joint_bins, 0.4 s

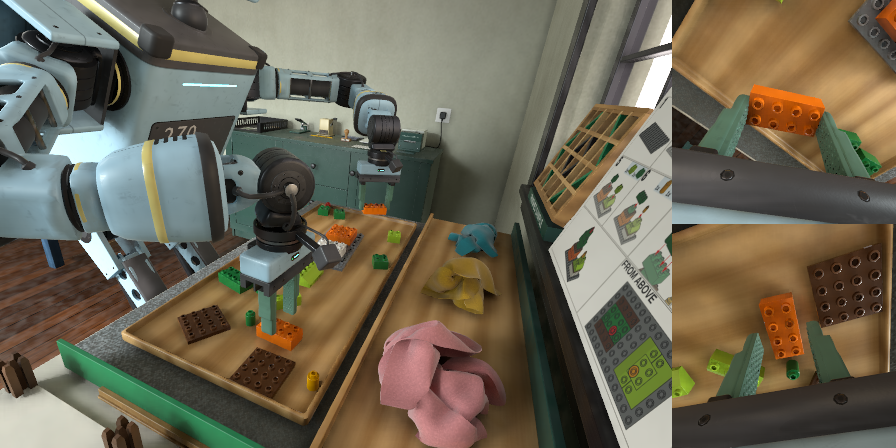R joints 89 50 -67 100 72 -93 50, 514 -289 49, 0 0 -100, -8 -100 0, 43. L joints 120 44 -107 101 88 -74 -3, 512 226 64, 0 0 -100, -87 -49 0, 63. Torso joints 389. Base. Camera 721 -639 373, -32 86 -39, 93 37 7

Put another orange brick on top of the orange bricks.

128 128 128 128 128 128 128 99 136 148 127 141 130 124 69 122 128 128 128 128
